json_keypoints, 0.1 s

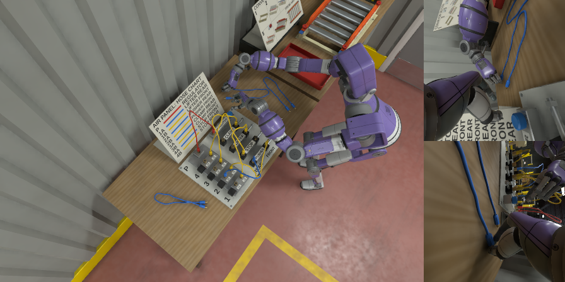R 727 -249 834, 72 5 -70, -7 100 0, 0, tips 15 38 124, 16 56 126, 7 44 69, -10 41 61. L 669 -84 923, 72 -3 -69, 4 100 0, 14, tips 15 -26 124, 15 -67 126, 7 -43 74, -10 -40 66. Base. Camera 732 833 2370, 3 -43 -90, -100 -3 -2
{"right": {"points": [641.2, -255.1, 917.8, 727.8, -258.7, 834.3, 726.3, -238.8, 834.3], "thumb": [15.5, 38.1, 124.2], "index": [16.4, 55.9, 125.6], "middle": [6.6, 43.6, 69.1], "ring": [-9.8, 40.5, 61.4]}, "left": {"points": [582.9, -80.1, 1005.8, 669.9, -66.5, 922.6, 668.5, -100.7, 922.5], "thumb": [14.5, -26.2, 124.1], "index": [14.9, -67.4, 125.6], "middle": [6.7, -43.3, 74.0], "ring": [-9.8, -40.1, 66.2]}, "base": [0.0, 0.0, 0.000]}

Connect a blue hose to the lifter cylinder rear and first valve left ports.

{"right": {"points": [643.3, -258.2, 917.4, 729.9, -262.0, 833.8, 728.4, -241.8, 833.8], "thumb": [15.4, 43.0, 122.2], "index": [17.3, 50.0, 123.6], "middle": [6.6, 43.6, 67.2], "ring": [-9.8, 40.5, 59.7]}, "left": {"points": [582.9, -80.1, 1005.8, 669.9, -66.6, 922.5, 668.5, -100.6, 922.5], "thumb": [14.5, -26.3, 124.1], "index": [15.0, -67.0, 126.0], "middle": [6.6, -43.9, 73.7], "ring": [-9.9, -39.9, 66.5]}}
